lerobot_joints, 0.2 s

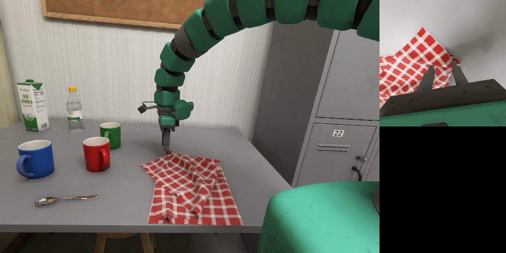R joints 7 23 -27 10 19 21 118, 595 324 66, 1 -1 -100, 99 16 1, 41. Torso joints 342. Camera -80 302 362, 95 -9 -31, -7 -99 8
{"j1.pos": 6.5, "j2.pos": 23.0, "j3.pos": -27.4, "j4.pos": 10.4, "j5.pos": 18.5, "j6.pos": 20.7, "j7.pos": 118.2, "grip.pos": 37, "t1.pos": 342.3}

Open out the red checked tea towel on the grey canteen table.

{"j1.pos": 7.0, "j2.pos": 22.3, "j3.pos": -29.4, "j4.pos": 10.9, "j5.pos": 21.8, "j6.pos": 20.2, "j7.pos": 111.0, "grip.pos": 37, "t1.pos": 341.6}
